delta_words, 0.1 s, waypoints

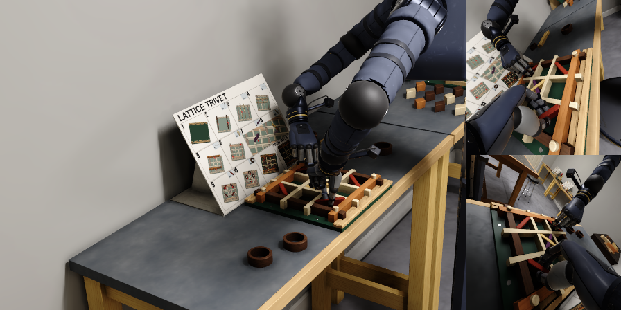R 175 827 1800, 1 100 -8, 15 -8 -99, 7, tips 15 37 124, 23 59 125, 7 59 125, -11 43 56, -22 41 51. L 208 825 1598, 0 100 5, 12 5 -99, 7, tips 14 -36 124, 23 -58 125, 6 -58 125, -10 -43 55, -22 -42 51. Base. Camera 866, -2 39 92, 100 6 0

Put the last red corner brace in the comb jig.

R right 0 tipaway 0 close 7t502519493i499491497m499491496r500500499l501499500 L up 1 tipaway 0 close 7t500486495i500507498m500508496r500500500l500500501 B500500500
